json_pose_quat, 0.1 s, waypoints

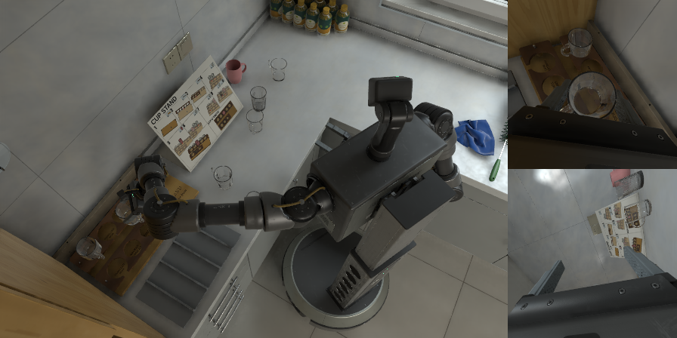R 343 -83 196, 90 39 20, 12 21 -97, 110. L 509 705 172, 19 68 -71, 97 -26 1, 76. Base. Camera -257 568 1468, 43 -23 -87, -55 -83 -5
{"right": {"position": [0.343, -0.083, 0.196], "rotation": [0.675, -0.502, 0.387, -0.378], "gripper": 0.110}, "left": {"position": [0.509, 0.705, 0.172], "rotation": [0.230, -0.732, -0.564, -0.304], "gripper": 0.076}, "base": [0.000, 0.000, 0.000]}

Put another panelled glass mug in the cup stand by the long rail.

{"right": {"position": [0.342, -0.084, 0.196], "rotation": [0.676, -0.502, 0.385, -0.378]}, "left": {"position": [0.518, 0.741, 0.170], "rotation": [0.228, -0.734, -0.563, -0.305], "gripper": 0.066}}
